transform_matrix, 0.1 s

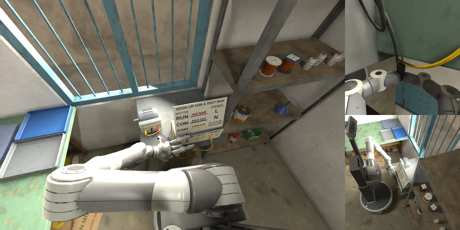R 326 44 34, 10 -87 -49, 6 -49 87, 3, tips 0 -16 157, 30 125 156, 0 10 160, -30 126 156. Base. Camera 12 147 871, 58 -8 -81, -13 -99 0
matrix: 0.993 0.061 0.105 0.326 0.121 -0.486 -0.866 0.044 -0.002 0.872 -0.490 0.034; gripper: 0.003; thumb: 0.000 -0.016 0.157; index: 0.030 0.125 0.156; middle: 0.000 0.010 0.160; ring: -0.030 0.126 0.156
base: 0.000 0.000 0.000

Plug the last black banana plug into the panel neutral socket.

matrix: 0.993 0.062 0.105 0.326 0.122 -0.491 -0.862 0.026 -0.002 0.869 -0.495 0.036; gripper: 0.000; thumb: 0.000 -0.001 0.148; middle: 0.000 -0.014 0.143
